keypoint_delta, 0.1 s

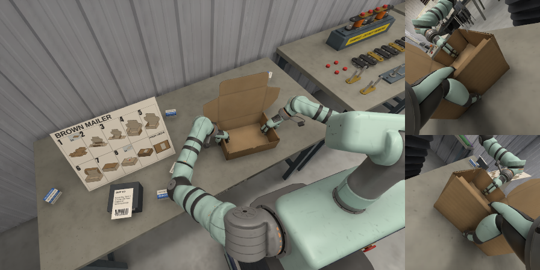R 320 873 602, -8 100 -2, -96 -9 -25, 12, tips 13 27 104, 18 51 104, 3 52 104. L 80 877 537, 0 100 0, -97 0 -26, 4, tips 13 -32 103, 17 -48 104, 4 -48 102. Base. Camera 896, -1 83 56, 100 2 0

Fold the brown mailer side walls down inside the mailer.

R500500500488499497511501503t500504499i500498500m500500500 L494504496519500506510498503t500490496i500505498m500503498 B500500500
